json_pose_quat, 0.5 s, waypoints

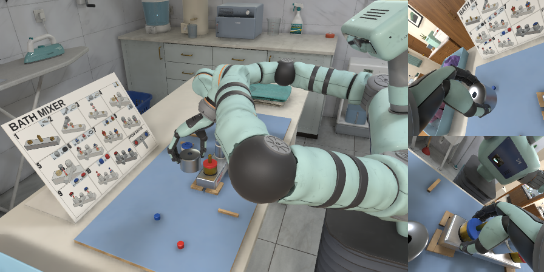R 549 -92 70, -1 1 -100, -95 31 1, 50, tips 13 8 104, 20 71 106, 5 71 105. L 547 217 184, 0 0 -100, -79 -61 0, 43, tips 13 -12 104, 20 -66 105, 5 -69 105. Base. Camera 264 759 587, 36 -79 -50, -92 -40 -3
{"right": {"position": [0.549, -0.092, 0.070], "rotation": [0.001, 0.587, -0.809, -0.006], "gripper": 0.050, "thumb": [0.013, 0.008, 0.104], "index": [0.020, 0.071, 0.106], "middle": [0.005, 0.071, 0.105]}, "left": {"position": [0.547, 0.217, 0.184], "rotation": [0.001, -0.898, 0.441, 0.000], "gripper": 0.043, "thumb": [0.013, -0.012, 0.104], "index": [0.020, -0.066, 0.105], "middle": [0.005, -0.069, 0.105]}, "base": [0.000, 0.000, 0.000]}

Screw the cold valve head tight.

{"right": {"position": [0.550, -0.089, 0.071], "rotation": [0.001, 0.900, -0.436, -0.001], "index": [0.020, 0.071, 0.105]}, "left": {"position": [0.547, 0.217, 0.185], "gripper": 0.028, "thumb": [0.013, -0.028, 0.101], "index": [0.019, -0.059, 0.104], "middle": [0.005, -0.060, 0.103]}}
